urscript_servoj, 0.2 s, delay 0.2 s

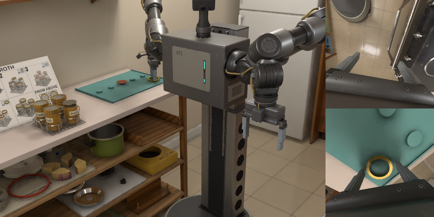R joints 43 140 -144 104 -1 20 -97, -221 -624 35, 0 0 -100, -54 -84 0, 88. L joints -10 126 11 117 -72 30 128, 375 510 228, 0 0 -100, 0 100 0, 110. Torso joints 689. Base. Camera 1329 1071 801, -63 -67 -39, -71 70 -4
servoj([0.7453, 2.4504, -2.5159, 1.8190, -0.0168, 0.3533, -1.6865]) # right
rq_move(51) # right
servoj([-0.1695, 2.1905, 0.1855, 2.0344, -1.2507, 0.5291, 2.2349]) # left
rq_move(0) # left
set_torso([0.689])
set_base([0.000, 0.000, 0.0000])

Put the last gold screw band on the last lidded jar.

servoj([0.7701, 2.4373, -2.5309, 1.8127, -0.0185, 0.3350, -1.6862]) # right
set_base([0.000, 0.000, 0.0002])
